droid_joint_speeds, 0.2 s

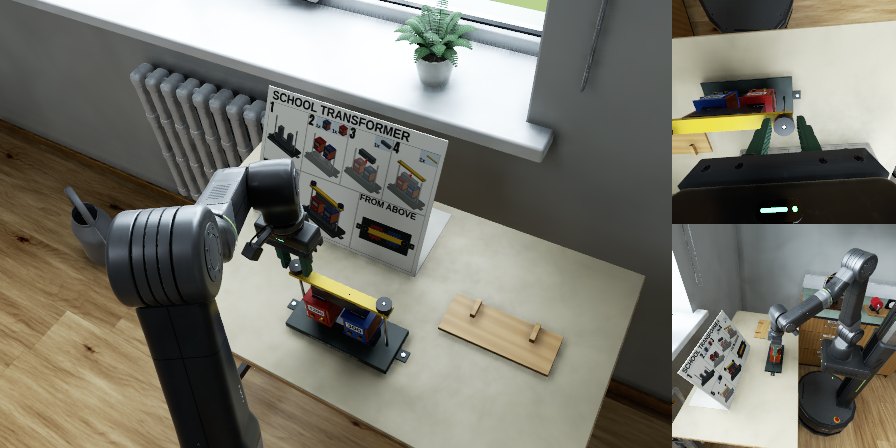R joints -37 30 89 0 61 -149, 471 229 166, 1 0 -100, -11 99 0, 36. Torso joints 405. Base. Camera 11 -308 1110, 47 43 -77, 58 -81 -10

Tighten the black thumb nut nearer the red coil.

[0.00, 0.02, -0.01, 0.00, 0.01, -0.01, 0.97, 0.000, 0.000, 0.000, 0.00]
